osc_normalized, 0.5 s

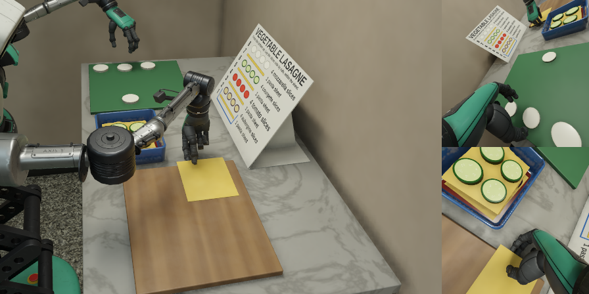R 593 -85 25, -4 -58 -81, 5 81 -58, 28, tips 15 25 124, 24 68 126, 6 67 125, -10 40 66, -21 39 59. L 492 544 102, 0 0 -100, -71 70 0, 63, tips 15 -8 124, 24 -86 126, 6 -85 125, -10 -40 66, -22 -39 59. Base. Camera 317 -1045 771, 28 77 -57, 95 -30 6

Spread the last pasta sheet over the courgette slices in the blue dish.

[0.074, -0.052, 0.003, 0.000, 0.000, 0.000, 0.42, 0.000, 0.000, 0.000, 0.000, 0.000, 0.000, 0.000, 0.000, 0.000, 0.000, 0.000, 0.000, 0.000, 0.000, 0.000, 0.000, 0.000, 0.000, 0.000, 0.000, 0.000, -0.32, 0.000, 0.000, 0.000, 0.000, 0.000, 0.000, 0.000, 0.000, 0.000, 0.000, 0.000, 0.000, 0.000, 0.000, 0.000, 0.000, 0.000, 0.000]
